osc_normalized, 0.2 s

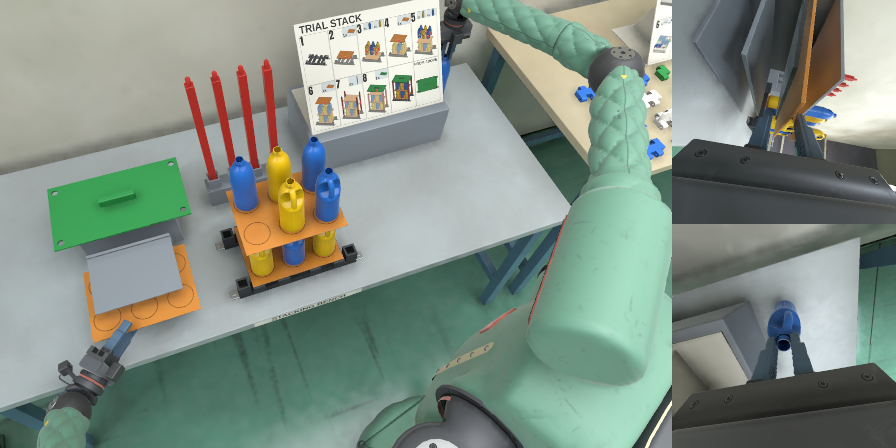R 801 -814 886, 0 0 -100, -44 -90 0, 19. L 764 408 815, 35 -94 0, 0 0 100, 30. Base. Camera 149 414 1997, 34 -40 -85, -71 -70 4

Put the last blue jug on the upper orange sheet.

[-0.003, 0.002, 0.040, 0.000, 0.000, 0.000, 0.99, 0.000, 0.000, 0.000, 0.000, 0.000, 0.000, 0.45, 0.000, 0.000, 0.000]
